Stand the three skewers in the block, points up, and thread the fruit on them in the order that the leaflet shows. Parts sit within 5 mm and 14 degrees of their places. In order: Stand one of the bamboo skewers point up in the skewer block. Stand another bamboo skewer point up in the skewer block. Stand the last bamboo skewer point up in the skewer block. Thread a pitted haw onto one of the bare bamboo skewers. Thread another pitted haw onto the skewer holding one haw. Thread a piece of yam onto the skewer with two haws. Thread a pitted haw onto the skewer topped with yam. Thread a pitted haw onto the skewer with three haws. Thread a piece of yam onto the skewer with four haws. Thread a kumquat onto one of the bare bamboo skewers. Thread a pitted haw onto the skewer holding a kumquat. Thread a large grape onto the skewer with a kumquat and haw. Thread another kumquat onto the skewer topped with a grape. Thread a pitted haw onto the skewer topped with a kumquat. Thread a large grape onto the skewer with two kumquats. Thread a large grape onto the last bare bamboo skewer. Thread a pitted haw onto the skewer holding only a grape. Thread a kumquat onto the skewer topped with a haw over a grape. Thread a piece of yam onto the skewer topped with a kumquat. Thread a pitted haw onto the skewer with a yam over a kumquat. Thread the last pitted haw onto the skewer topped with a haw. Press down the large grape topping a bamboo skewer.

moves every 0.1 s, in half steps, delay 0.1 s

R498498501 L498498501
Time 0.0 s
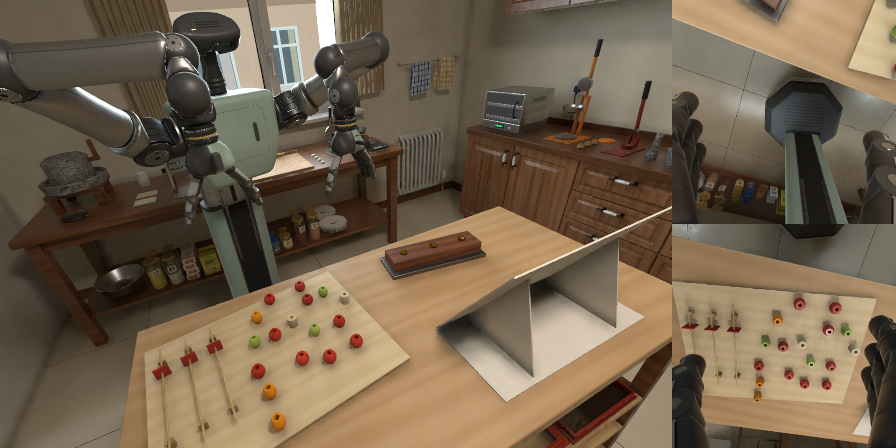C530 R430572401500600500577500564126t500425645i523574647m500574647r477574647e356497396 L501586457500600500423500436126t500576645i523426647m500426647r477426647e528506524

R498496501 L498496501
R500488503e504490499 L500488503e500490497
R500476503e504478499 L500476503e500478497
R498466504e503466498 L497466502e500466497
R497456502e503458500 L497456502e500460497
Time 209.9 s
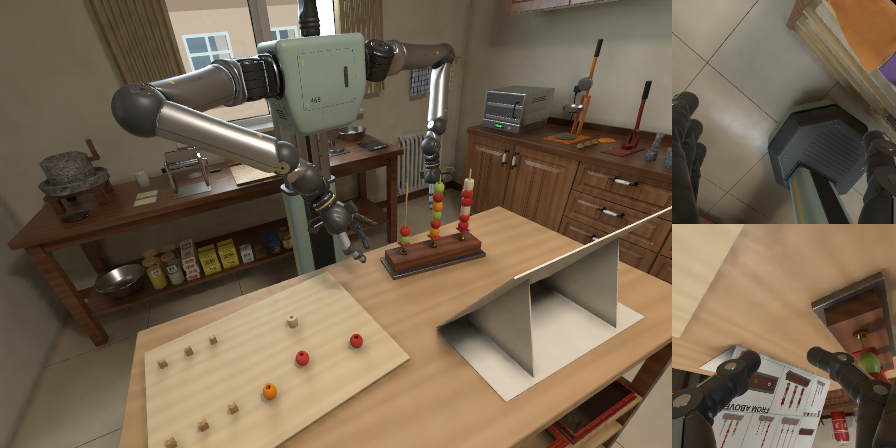C530 R500617406552584485527501596037t500472645i523600631m500526647r477599633e396519410 L594656552510599487454493411126t500576645i523426647m500426647r477426647e605521601

R428510419e447498530
R429512416r500503498e455498527
R432512416e467504523
R430516418r500504496e470508520
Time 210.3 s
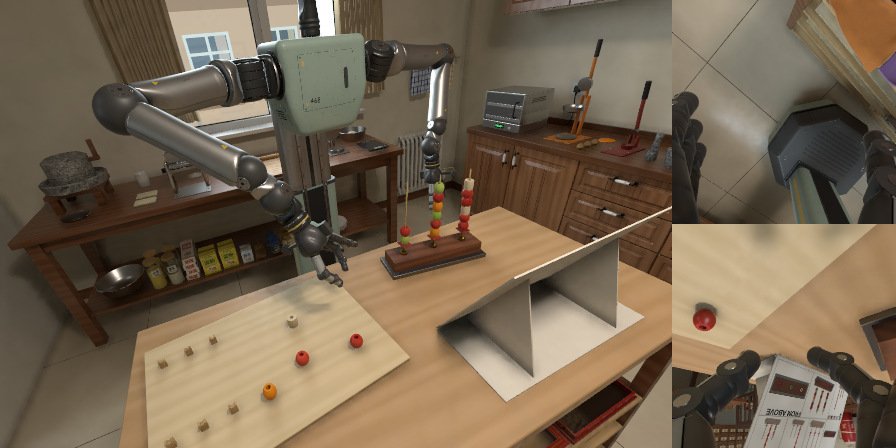C530 R487620390553584485527500596037t500472645i523600631m500527647r477599632e385519416 L594656552510599487454493411126t500576645i523426647m500426647r477426647e605521601

R430516418
R431516419
R432514421
R432516421
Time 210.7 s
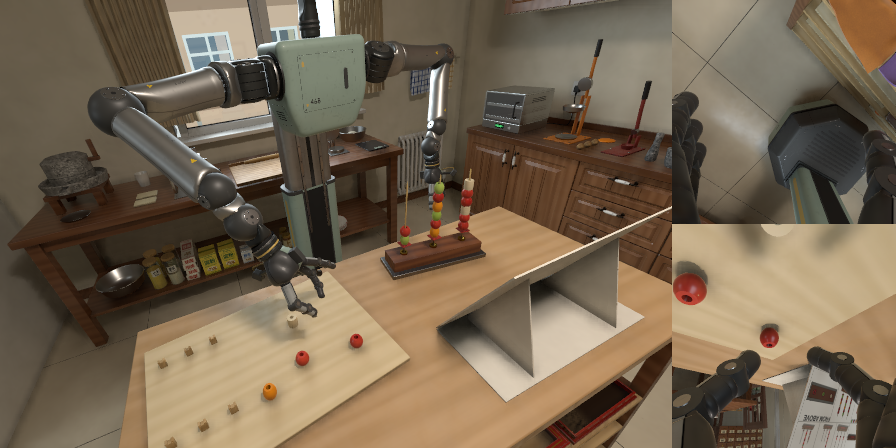C530 R472624372552584485527500596037t500472645i523600631m500527647r477602629e382521419 L594656552510599487454493411126t500576645i523426647m500426647r477426647e605521602

R433514418
R433514418
R432514421e527502482
R435510424
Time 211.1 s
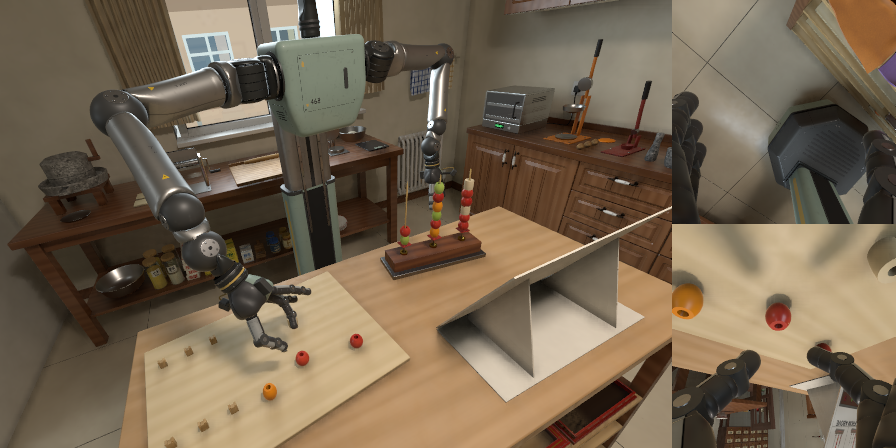C530 R457627354553584485527500596037t500472645i523600631m500527647r477602629e385522416 L594656552510599487454493411126t500576645i523426647m500426647r477426647e605521601

R445506431
R458504451
R477498470
R490498487
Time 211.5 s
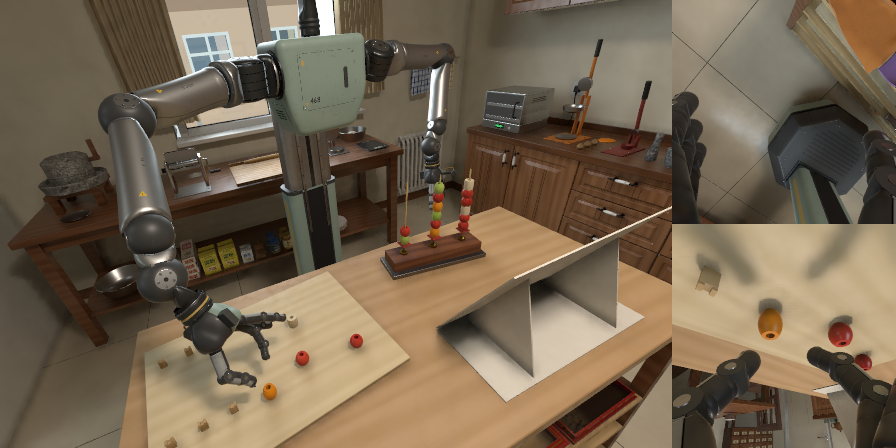C530 R447628340553584485527500596037t500472645i523600631m500527647r477602629e391524413 L594656552510599487454493411126t500576645i523426647m500426647r477426647e605521601

hold
hold
hold
hold
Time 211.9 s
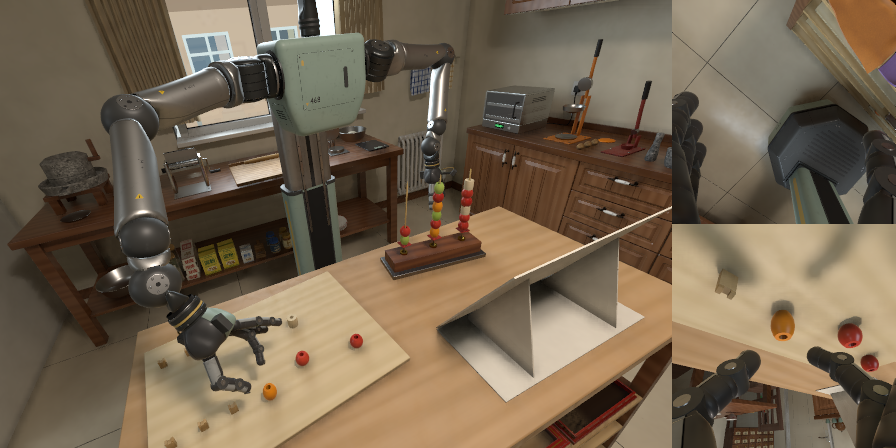C530 R446629339552584485527501596037t500472645i523600631m500527647r477602629e391524413 L594656552510599487454493411126t500576645i523426647m500426647r477426647e605521601

hold
R501498502
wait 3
R510506500
R519516495
R524536495
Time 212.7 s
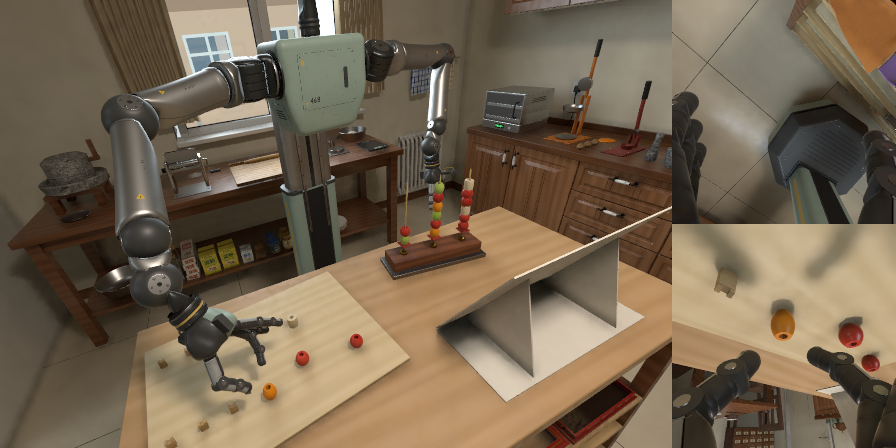C530 R449630339552584485527500596037t500472645i523600631m500527647r477602629e393525412 L594656552510599487454493411126t500576645i523426647m500426647r477426647e605521601

R520552497t500502500i500502498m500498500
R514548499t500506500m500495500
R506534501m500495500
R498514501t500506500m500495500
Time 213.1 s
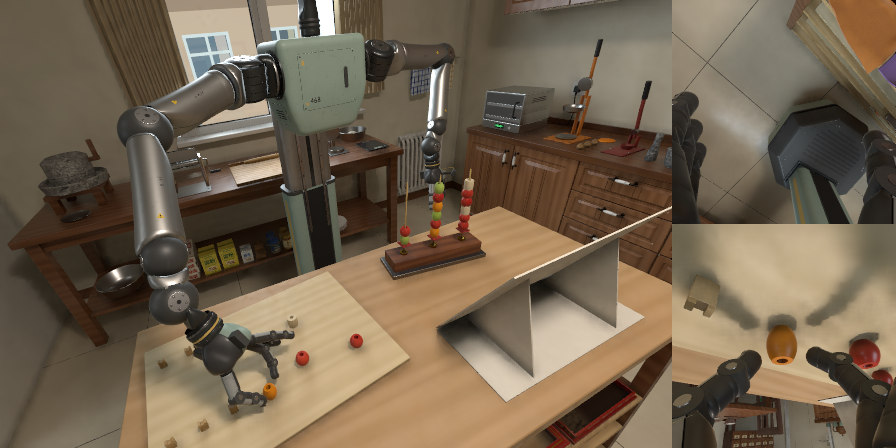C530 R452640338552584485527500596032t500474645i523600632m500524647r477602629e399532410 L594656552510599487454493411126t500576645i523426647m500426647r477426647e605521601

R497504502t500506500i500503497m500495500
Rt500502499m500497499
Rt500505499i500501499m500493498r500497503
Ri500498501m500493498r500495504
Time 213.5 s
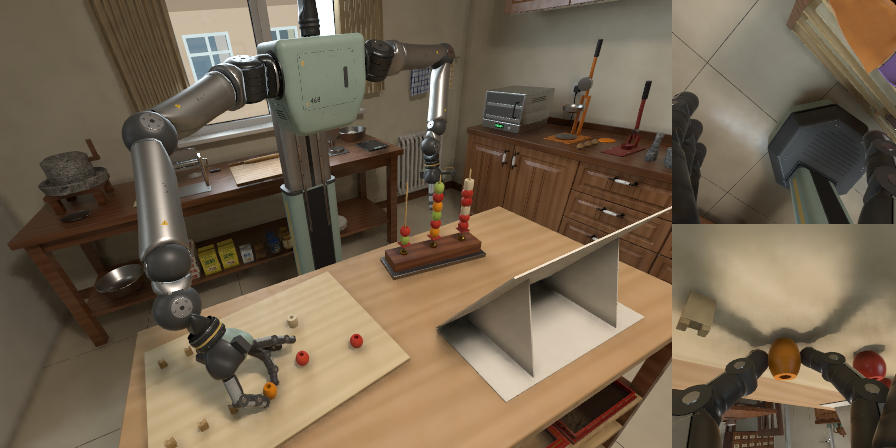C530 R452641338552584485527501596023t500479645i523599632m500519646r477602629e400532410 L594656552510599487454493411126t500576645i523426647m500426647r477426647e605521601

Ri500497502r500494505
Rt500505499i500497502r500494505
R500496503r500494505
R501484504i500502499r500493505
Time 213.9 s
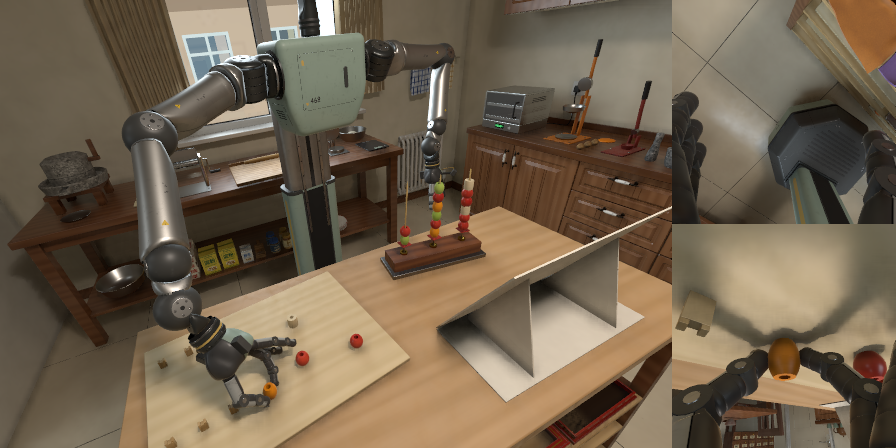C530 R452641338552584485527501596021t500480645i523591638m500519646r477596635e400532410 L594656552510599487454493411126t500576645i523426647m500426647r477426647e605521601

R506470508
R519450521
R533436537i500501499r500496502
R547428552
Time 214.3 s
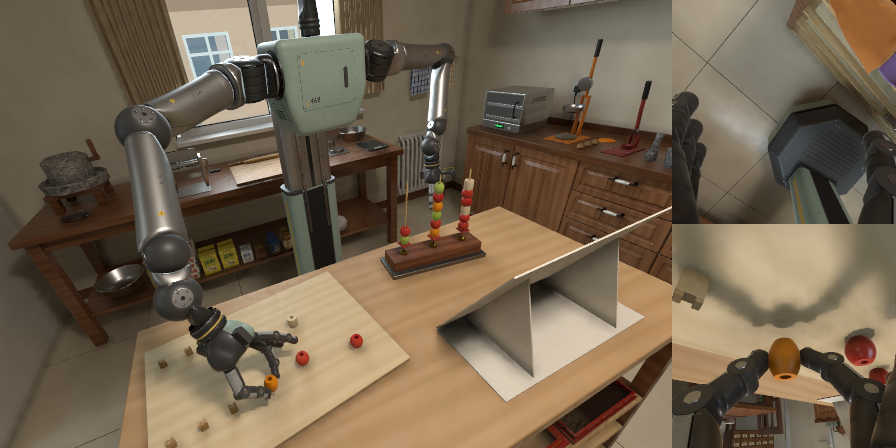C530 R456632342552584484527501596021t500480645i523593637m500519646r477589639e393526412 L594656552510599487454493411126t500576645i523426647m500426647r477426647e605521601

R557428562
R561436567i500498501r500499501e474468512
R563440570i500497502
R564440572
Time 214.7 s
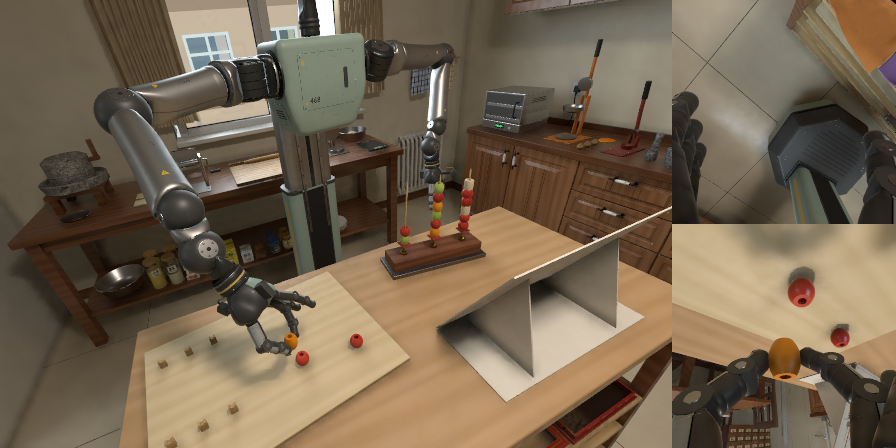C530 R469617356552584484527501596021t500480645i523592638m500519646r477587640e386519416 L594656552510599487454493411126t500576645i523426647m500426647r477426647e605521601

R564442572i500496502
R568444574
R567448575
R567450575i500499501e514482492
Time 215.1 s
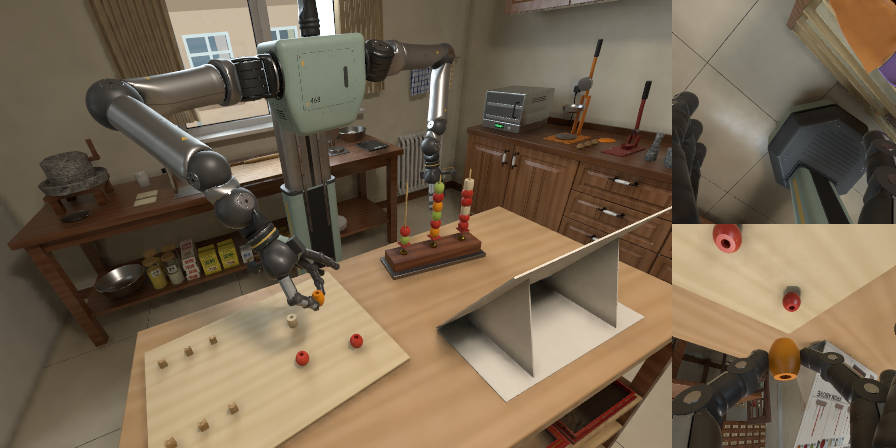C530 R483605372552584484527501596021t500480645i523587640m500519646r477587641e385516417 L594656552510599487454493411126t500576645i523426647m500426647r477426647e605521601

R566452573e520480487
R567452575e531482481
R565454576e533482480
R566452578
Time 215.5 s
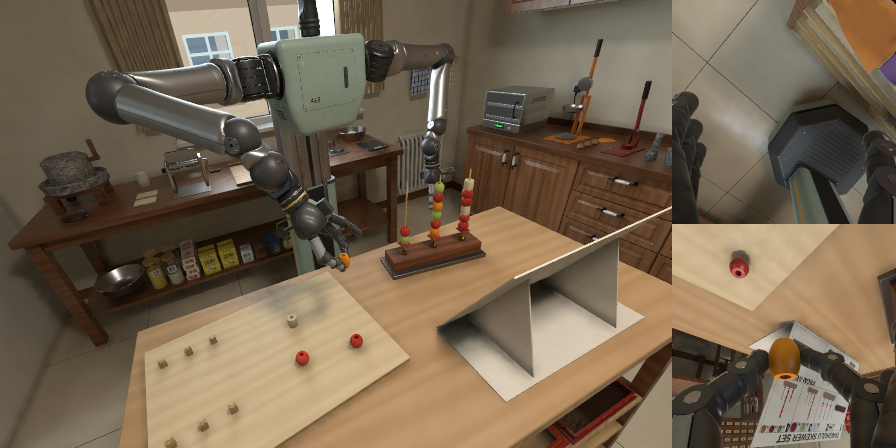C530 R496597386552584484527501596021t500480645i523587641m500519646r477587641e390512413 L594656552510599487454493411126t500576645i523426647m500426647r477426647e605521601

R565452576
R565454576
R565454576e572468473
R565454576e576462475
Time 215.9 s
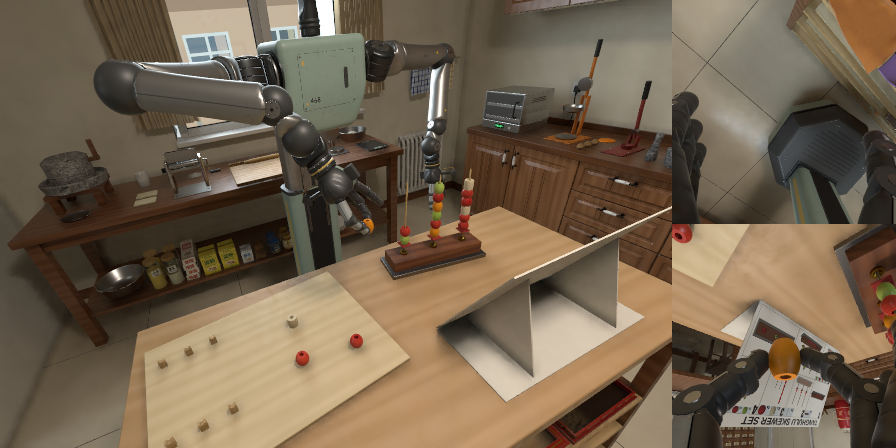C530 R511587402552584485527501596021t500480645i523587641m500519646r477587641e403506408 L594656552510599487454493411126t500576645i523426647m500426647r477426647e605521601

R565454579e589460478
R566454580e594460481
R564456577e597458489
R557458575e596454497
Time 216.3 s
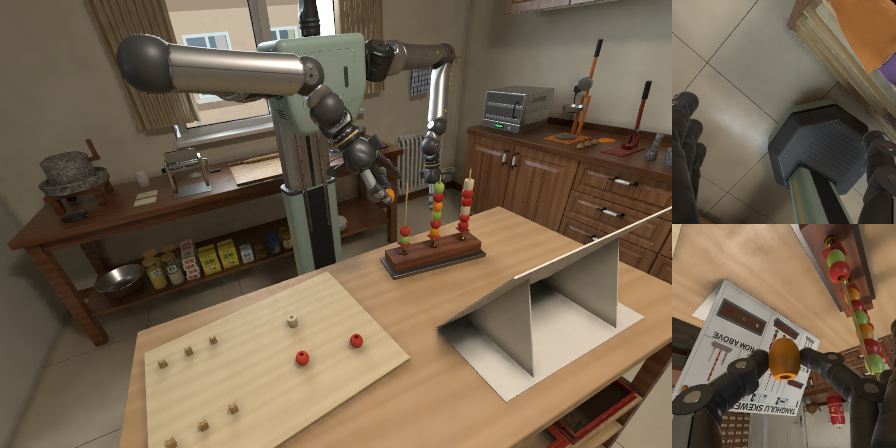C530 R527576421552584485527501596021t500480645i523587641m500519646r477587641e423497404 L594656552510599487454493411126t500576645i523426647m500426647r477426647e605521601

R547462565e584458504
R533472547e559470505
R517482530
R505490514
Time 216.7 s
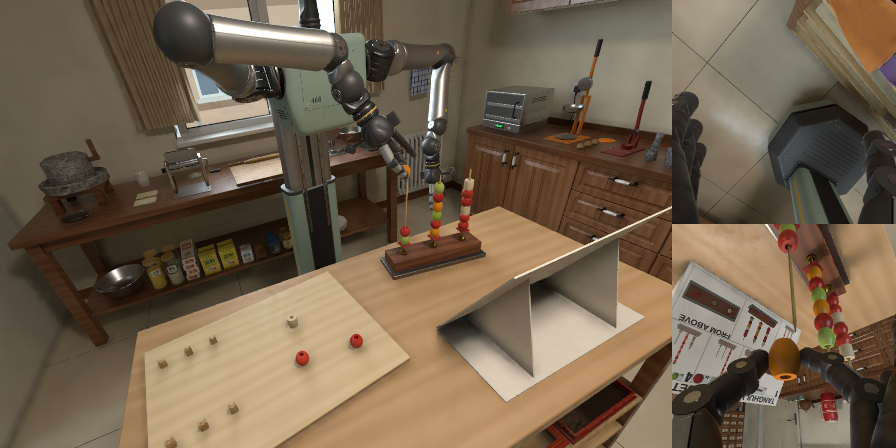C530 R535570431552584485527501596021t500480645i523587641m500519646r477587641e437490405 L595657552510599487454493411126t500576645i523426647m500426647r477426647e605521601

hold
hold
hold
hold
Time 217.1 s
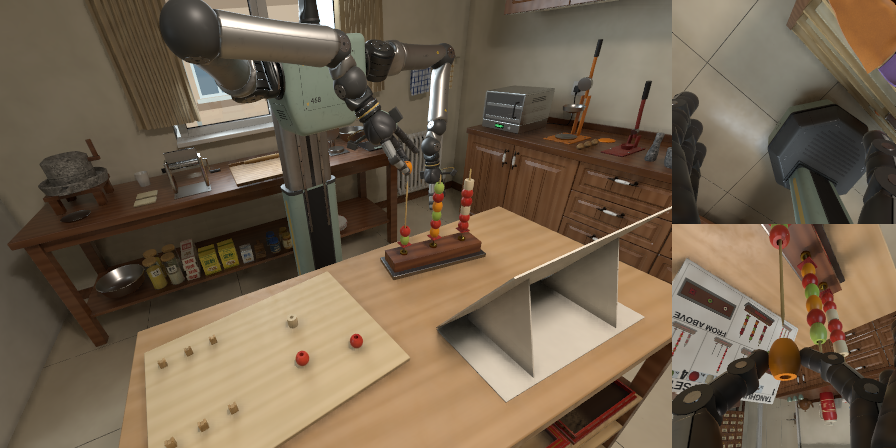C530 R536570432552584485527501596021t500480645i523587641m500519646r477587641e438490405 L594656552510599487454493411126t500576645i523426647m500426647r477426647e605521601

hold
hold
R494498502
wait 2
R497500500
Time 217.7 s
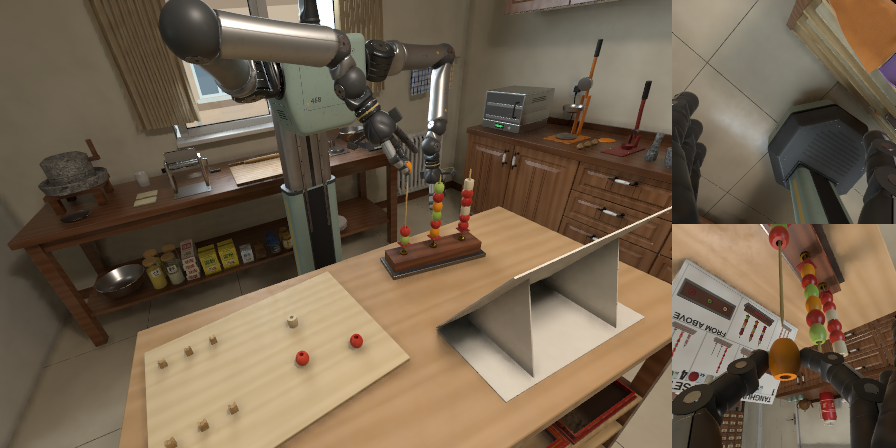C530 R536569432552584485527501596021t500480645i523587641m500519646r477587641e437490405 L594656552510599487454493411126t500576645i523426647m500426647r477426647e605521601

hold
R497504500
R500514500
R500522500
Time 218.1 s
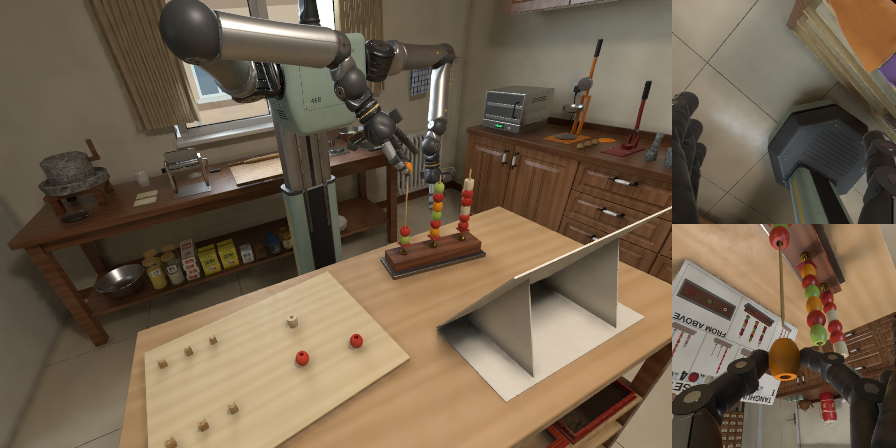C530 R536571432552584485527501596021t500480645i523587641m500519646r477587641e438491405 L595656552510599487454493411126t500576645i523426647m500426647r477426647e605521601

R500528500
R498532501
R497534500
R496548501
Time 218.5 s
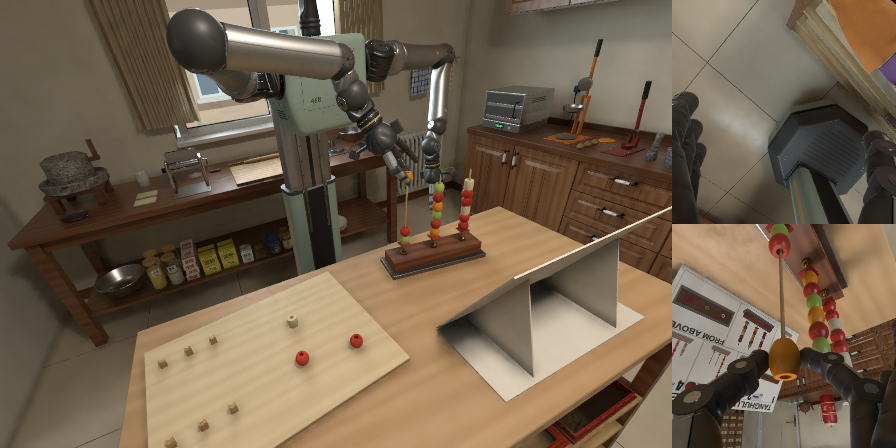C530 R536579432552584485527501596021t500480645i523587641m500519646r477587641e439496404 L595656552510599487454493411126t500576645i523426647m500426647r477426647e605521601

R493568500e506546491
R494584502e508556491
R494590502e510562493
R494584502e506560495
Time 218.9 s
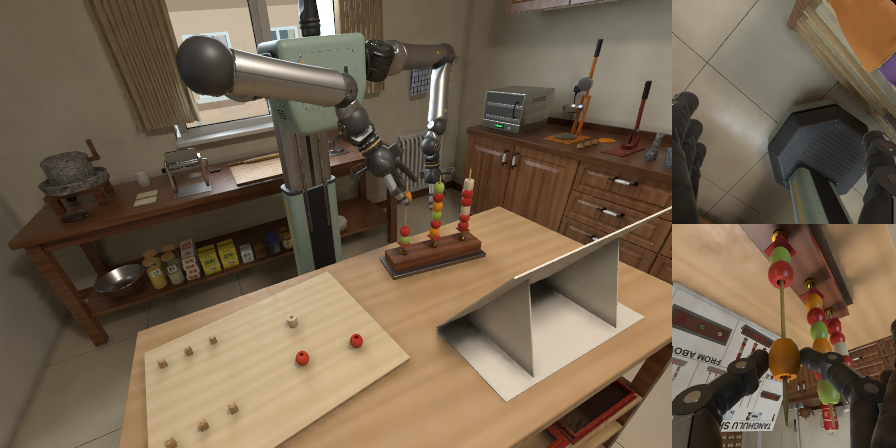C530 R536598432552584485527501596021t500480645i523587641m500519646r477587641e441507402 L595657552510599487454493411126t500576645i523426647m500426647r477426647e605521601

R494572502e502554496
R494552502t500502499m500497499e499540498
R496534501t500501500m500499500
R497518500t500499500m500501500
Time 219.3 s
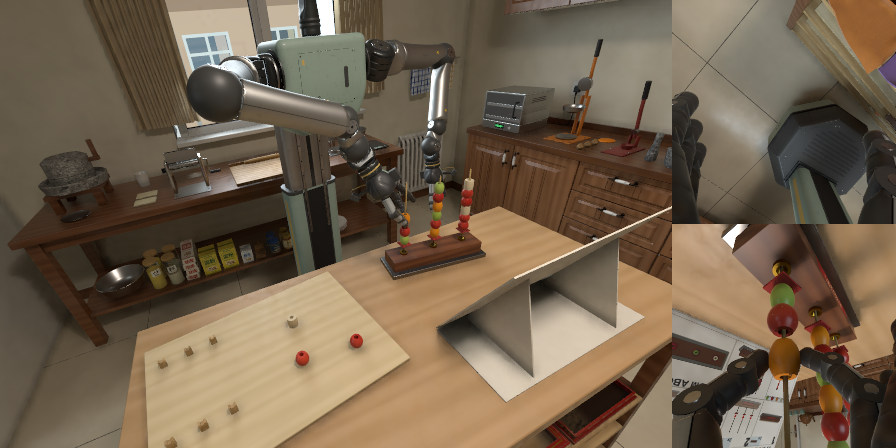C530 R535608432552584485527501596022t500480645i523587641m500520647r477587641e442516402 L595656552510599487454493411126t500576645i523426647m500426647r477426647e605521601

Rt500499500
Rt500498500m500501500
Rm500501500
R496498501t500495500i500501499m500505500r500501499
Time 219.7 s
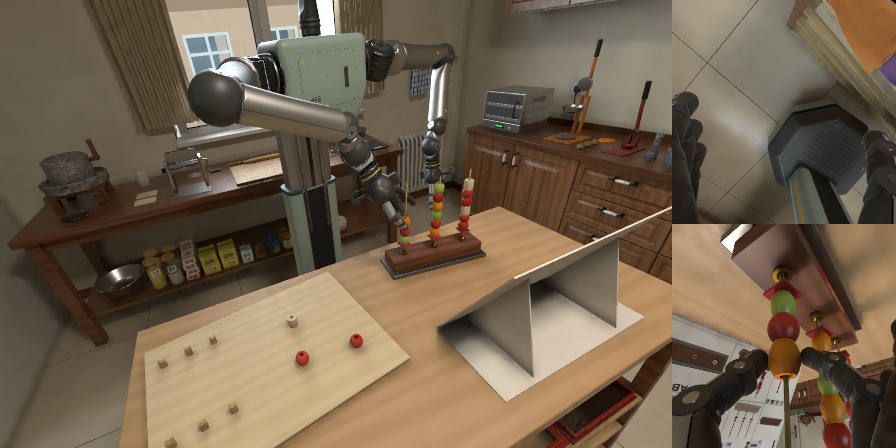C530 R535609432552584485527501596025t500478645i523587641m500521647r477587641e442517402 L595656552510599487454493411126t500576645i523426647m500426647r477426647e605521601

Rt500493500i500508495m500507500r500508495
R491500502i500512492r500512492
R481502502i500511492m500503500r500512491
R464504499i500506495r500508493
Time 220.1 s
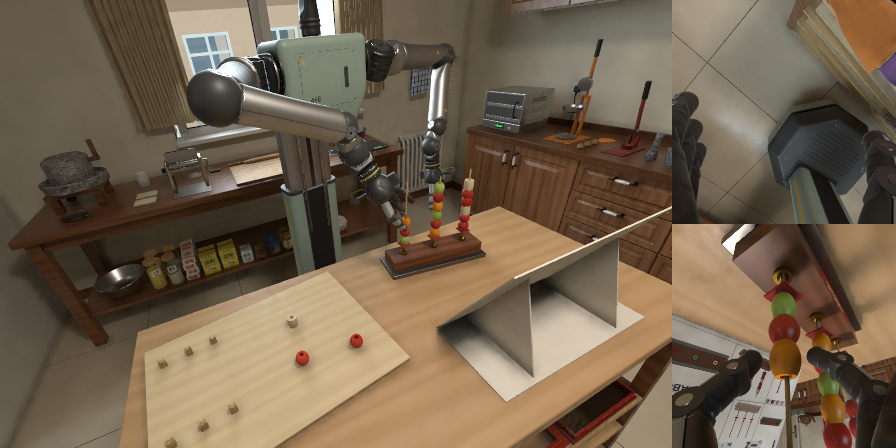C530 R533609433552584485527501596038t500472645i523598633m500527647r477598633e440517401 L595657552510599487454493411126t500576645i523426647m500426647r477426647e605521601

R446506496i500504497
R433510481t500501500i500504496m500499500r500502498
R427514463r500505495e406502506
R424516450
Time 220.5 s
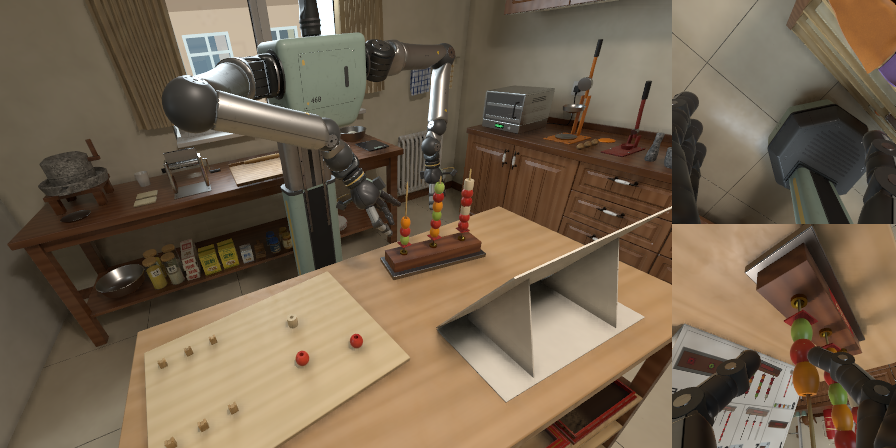C530 R521611428552584485527501596037t500472645i523601631m500527647r477597634e424519402 L594656552510599487454493411126t500576645i523426647m500426647r477426647e605521601

R418518444i500502498
R413520445
R412522447
R411524449
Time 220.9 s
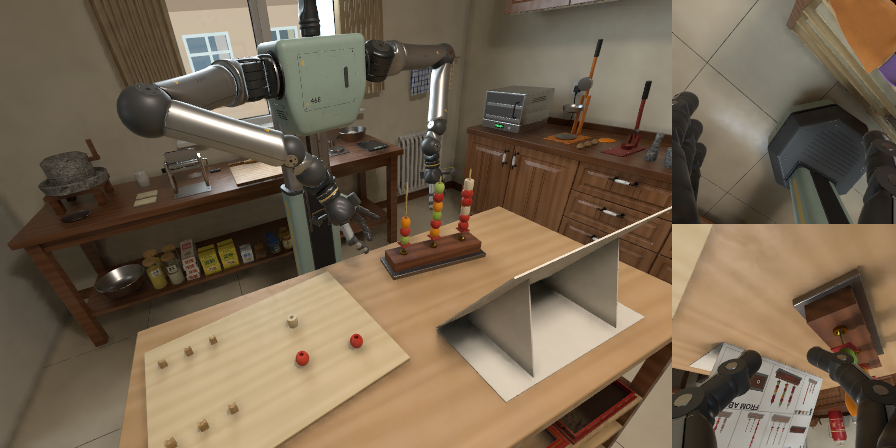C530 R501617415552584485527501596036t500472645i523602629m500526647r477598633e399520409 L594656552510599487454493411126t500576645i523426647m500426647r477426647e605521601

R414524450
R413522448
R413522448
R413522451
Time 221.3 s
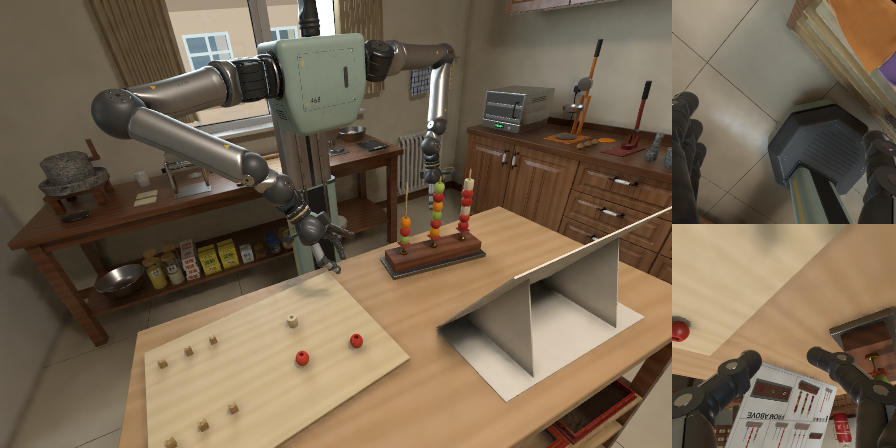C530 R484621405552584485527501596036t500472645i523603629m500526647r477598633e381522419 L594656552510599487454493411126t500576645i523426647m500426647r477426647e605521601

R411522449
R414522450
R413522448
R420518448
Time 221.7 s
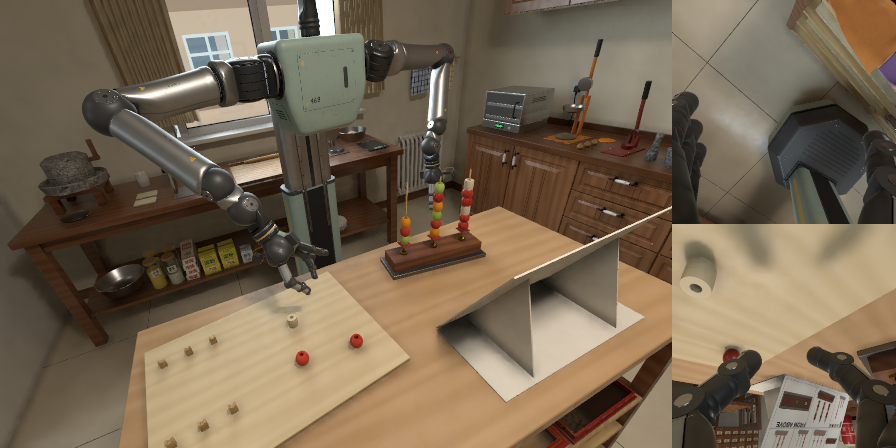C530 R466626393552584485527500596036t500472645i523603629m500526647r477598633e371521428 L594656552510599487454493411126t500576645i523426647m500426647r477426647e605521601

R428514452
R443510461
R461506475
R479502486
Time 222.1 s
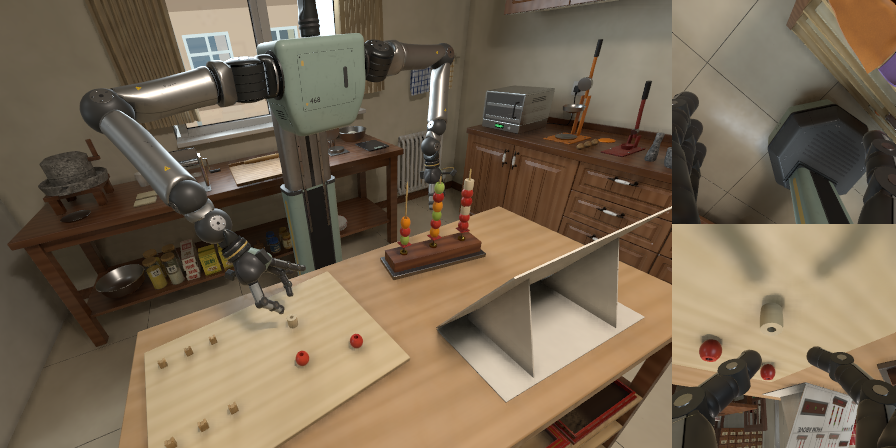C530 R453629384553584485527500596036t500472645i523603629m500526647r477598633e368521432 L594656552510599487454493411126t500576645i523426647m500426647r477426647e605521601

R492500496
hold
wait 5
R501500502
hold
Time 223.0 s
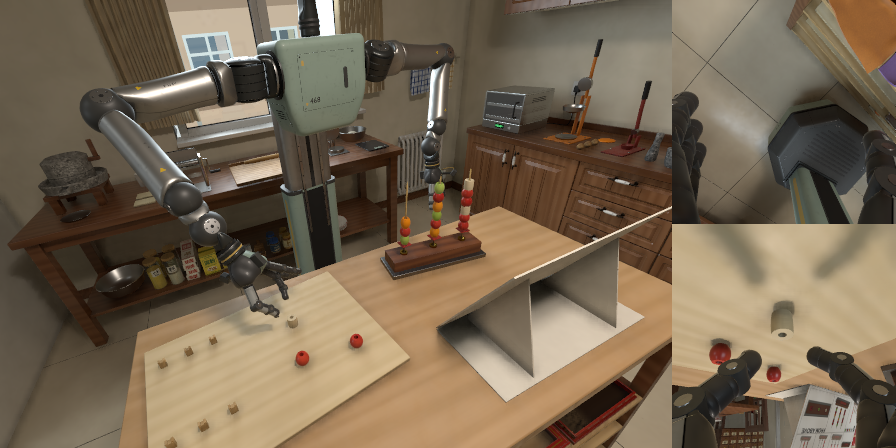C530 R452629384552584485527501596036t500472645i523603629m500526647r477598633e368521432 L594656552510599487454493411126t500576645i523426647m500426647r477426647e605521601

hold
R498498501
R500498500
R509504498
R519516495
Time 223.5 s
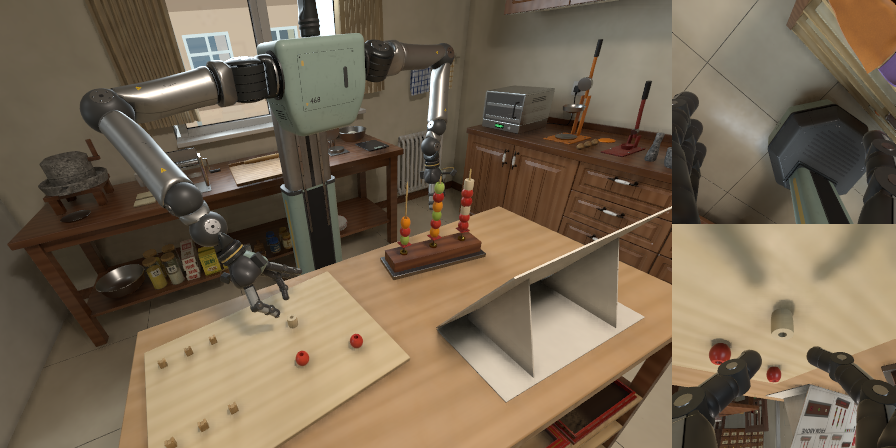C530 R454630383552584485527500596036t500472645i523603629m500526647r477598633e369521431 L594656552510599487454493411126t500576645i523426647m500426647r477426647e605521601

R524538495
R520552497t500503500m500498500
R512550499t500506500m500495500
R503534500m500495500
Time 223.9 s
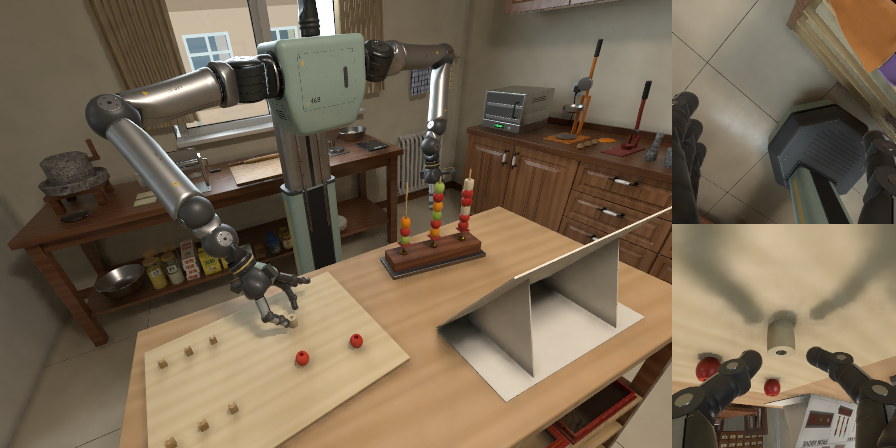C530 R458639382552584485527500596032t500474645i523603629m500525647r477598633e376525424 L594656552510599487454493411126t500576645i523426647m500426647r477426647e605521601

R500516503t500506500m500495500
Rt500506500m500495500
Rm500495500
Rt500504499i500499501m500495499r500504496
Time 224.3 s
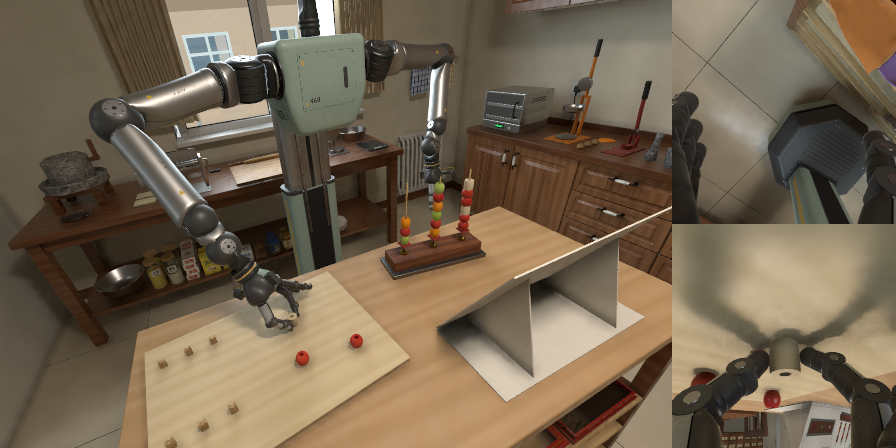C530 R458641383552584485527501596022t500480646i523603629m500520647r477598633e377526424 L594656552510599487454493411126t500576645i523426647m500426647r477426647e605521601

Rt500505498i500496504m500493497r500501499
R498498501t500504498i500494505m500493497r500499501
Rt500505498i500494505m500492497r500498501
R498496501i500494505m500492498r500499501
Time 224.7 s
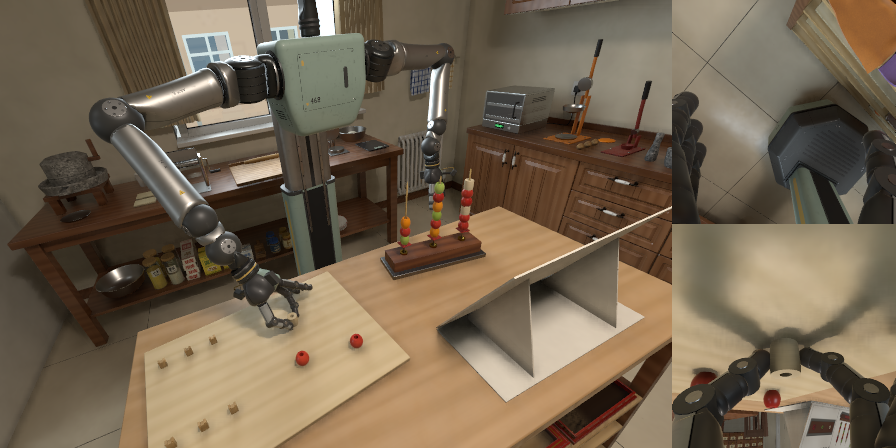C530 R458641382552584485527501596019t500481645i523597634m500519646r477595636e377526424 L594656552510599487454493411126t500576645i523426647m500426647r477426647e605521601

R501486502i500494505r500499501
R506472505i500493505r500496503
R521452514i500497502r500498501
R538434524
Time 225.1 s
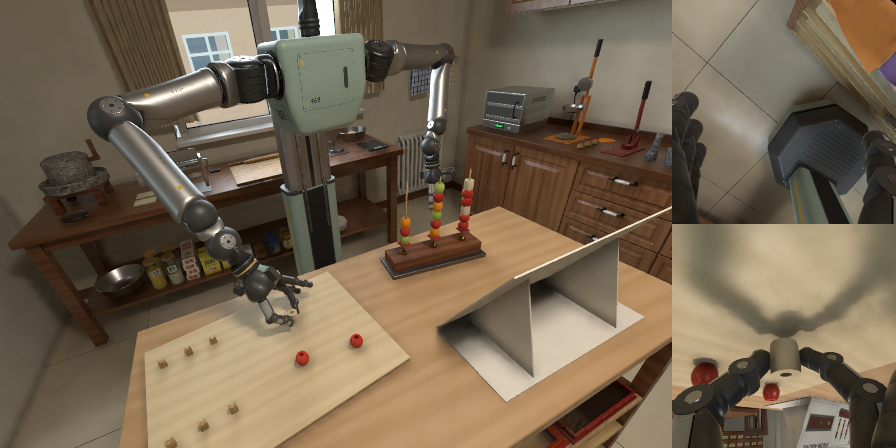C530 R460636384552584485527501596019t500481645i523591639m500519647r477592638e375524425 L594656552510599487454493411126t500576645i523426647m500426647r477426647e605521601

R554426532i500499500r500499500
R565428536i500498501r500496502
R575428536i500497502r500495503
R577430535i500497502r500495503
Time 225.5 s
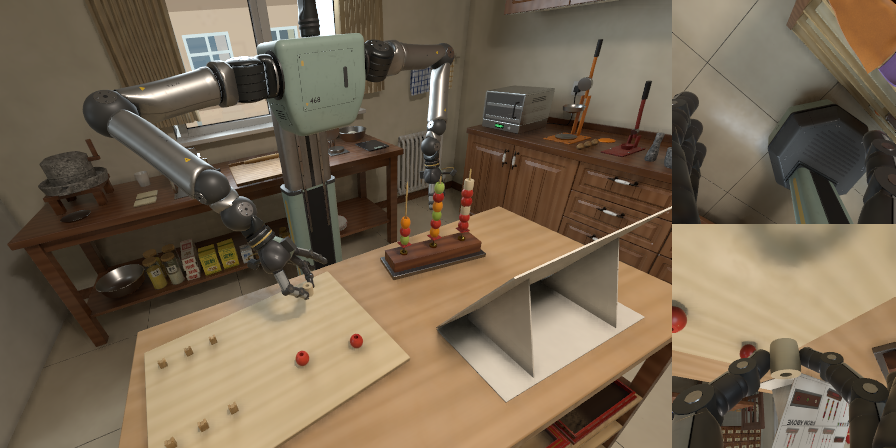C530 R475618392552584485527501596019t500481645i523589639m500519647r477589639e375522425 L594656552510599487454493411126t500576645i523426647m500426647r477426647e605521601

R576432538
R579432538e541484464
R579434538e551480459
R579434538e559480458
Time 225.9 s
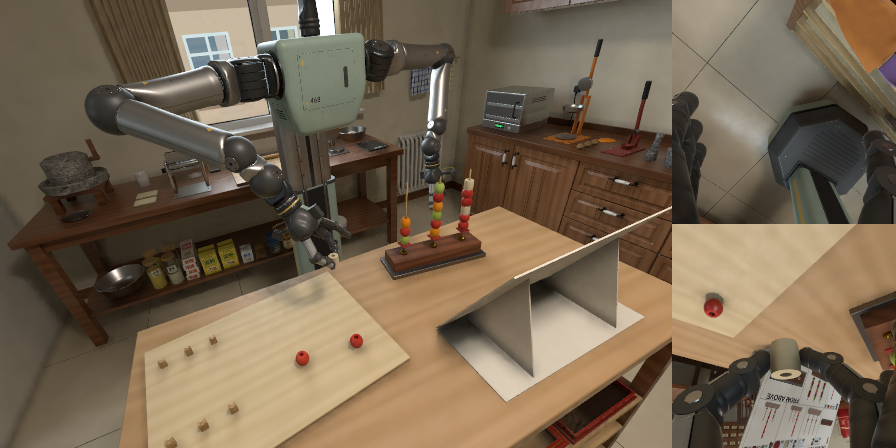C530 R491606398552584485527501596019t500481645i523587641m500519647r477586641e383518418 L594656552510599487454493411126t500576645i523426647m500426647r477426647e605521601

R576436540e564476459
R577436542
R574438542
R575436546
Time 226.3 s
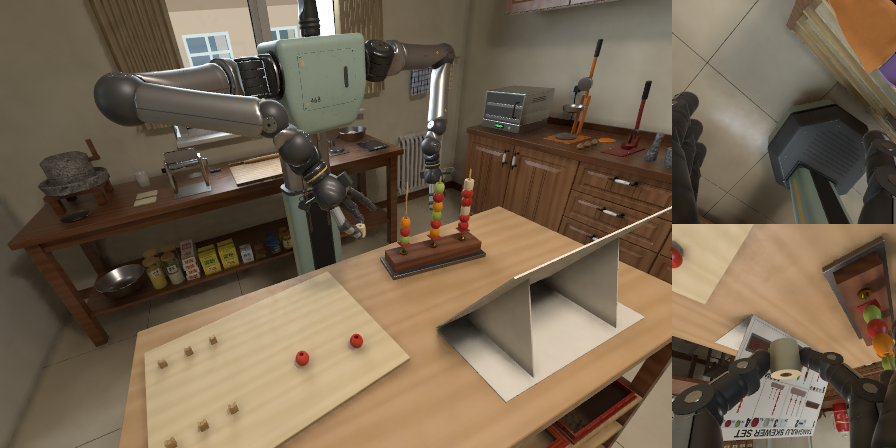C530 R508592407552584485527501596019t500481645i523587641m500519647r477586641e398513409 L594656552510599487454493411126t500576645i523426647m500426647r477426647e605521601

R572438548
R571438554e593454474
R569440558e598452481
R566442560e597450489
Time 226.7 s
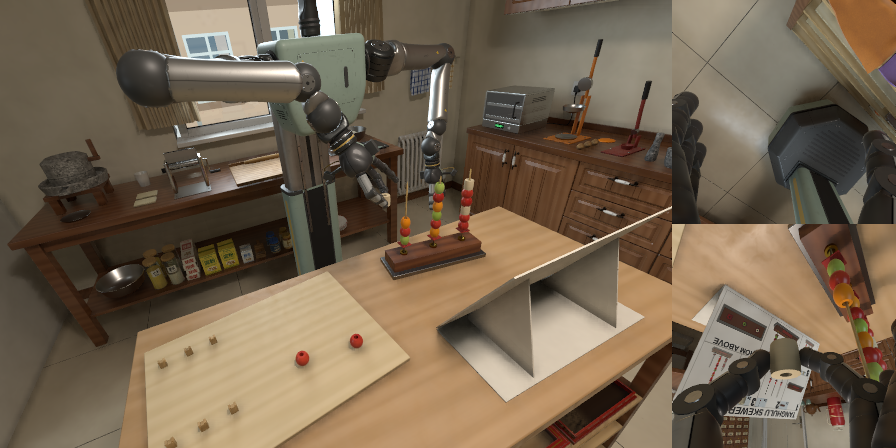C530 R525577420552584485527501596019t500481645i523587641m500519647r477586641e418504404 L595656552510599487454493411126t500576645i523426647m500426647r477426647e605521601

R561448564e595452496
R550458563e584458502
R533472547
R517484530
